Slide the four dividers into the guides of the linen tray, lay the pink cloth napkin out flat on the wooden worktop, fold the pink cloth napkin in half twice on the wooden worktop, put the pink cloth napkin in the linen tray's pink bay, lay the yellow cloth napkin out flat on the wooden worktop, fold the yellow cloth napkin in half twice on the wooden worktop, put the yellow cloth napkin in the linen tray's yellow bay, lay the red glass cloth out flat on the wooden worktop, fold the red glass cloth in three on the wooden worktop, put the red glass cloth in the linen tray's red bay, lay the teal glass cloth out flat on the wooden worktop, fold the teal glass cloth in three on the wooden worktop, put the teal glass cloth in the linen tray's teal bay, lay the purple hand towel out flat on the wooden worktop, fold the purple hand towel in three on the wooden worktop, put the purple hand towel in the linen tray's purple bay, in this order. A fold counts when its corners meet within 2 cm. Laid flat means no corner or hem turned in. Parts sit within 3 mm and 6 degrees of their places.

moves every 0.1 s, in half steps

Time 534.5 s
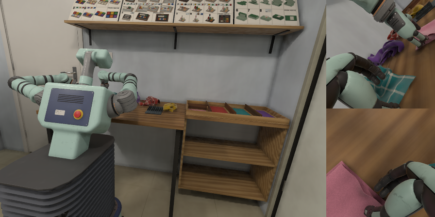C515 R392574567569571489429570510026t513520604i518559605m503559605e441525533 L341564583539590517417543464044t513489604i518433605m504433605e266537507

R500518500
R502514498502500500500
hold
R502500496500500500500
hold
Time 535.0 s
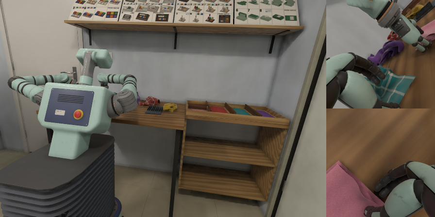C515 R392578568570571490430571510027t513520604i518559605m503559605e441527534 L341564583539590517417543464044t513489604i518433605m504433605e266537507

hold
R502494500
R502492502
R506494499
R510496497
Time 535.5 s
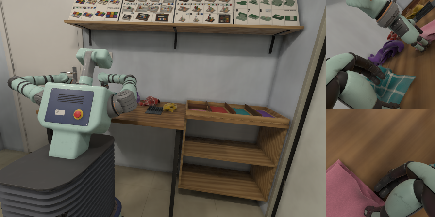C515 R393577568570571490430571510027t513520604i518559605m503559605e441527534 L341564583539590517417543464044t513489604i518433605m504433605e266537507

R514496496
R514496496
R511496495
R511496495
R514498496
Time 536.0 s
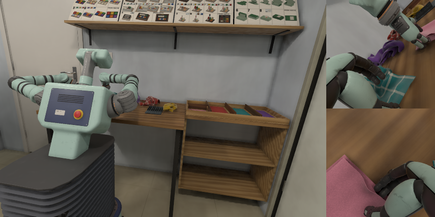C515 R396577568570571490430571510027t513520604i518559605m503559605e444526534 L341564583539590517417543464044t513489604i518433605m504433605e266537507

R514498496
R512496497
R508496497
hold
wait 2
R498498498
